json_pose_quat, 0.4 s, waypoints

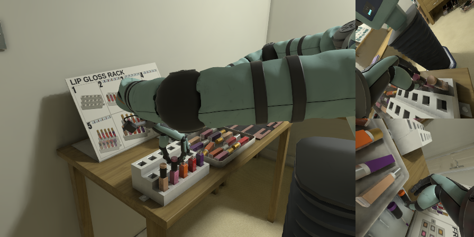R 597 -186 42, 35 -12 -93, 31 95 0, 25, tips 13 21 105, 18 58 105, 3 59 105. L 478 99 106, -1 0 -100, 92 39 -1, 13, tips 12 -26 104, 19 -53 106, 3 -51 105. Base. Camera 224 652 466, 37 -85 -37, -92 -40 0
{"right": {"position": [0.597, -0.186, 0.042], "rotation": [0.186, 0.152, 0.970, -0.031], "gripper": 0.025, "thumb": [0.013, 0.021, 0.105], "index": [0.018, 0.058, 0.105], "middle": [0.003, 0.059, 0.105]}, "left": {"position": [0.478, 0.099, 0.106], "rotation": [0.003, -0.553, -0.833, 0.003], "gripper": 0.013, "thumb": [0.012, -0.026, 0.104], "index": [0.019, -0.053, 0.106], "middle": [0.003, -0.051, 0.105]}, "base": [0.000, 0.000, 0.000]}

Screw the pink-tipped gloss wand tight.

{"left": {"position": [0.478, 0.100, 0.106], "rotation": [0.004, -0.552, -0.834, -0.001], "gripper": 0.023, "thumb": [0.012, -0.021, 0.104], "index": [0.019, -0.057, 0.106], "middle": [0.003, -0.057, 0.105]}}
